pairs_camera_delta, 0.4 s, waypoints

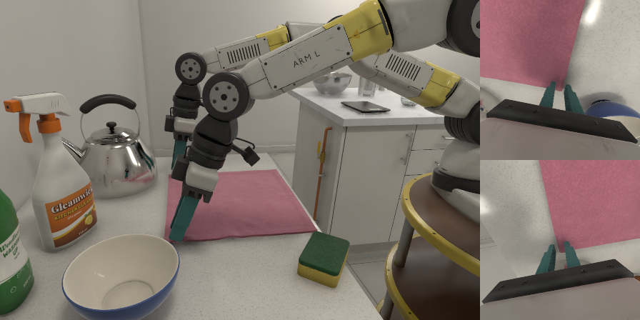R -168 21 841, -21 92 33, 23 37 -90, 22. L -114 126 582, -38 87 31, 12 38 -92, 22. Camera 1278, 3 -93 -38

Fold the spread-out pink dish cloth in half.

R: position x=+61 y=-61 z=-23 rotation rx=+4.4 ry=-17.8 rz=-8.0 | L: position x=+55 y=-66 z=-7 rotation rx=-4.8 ry=+20.5 rz=+0.0
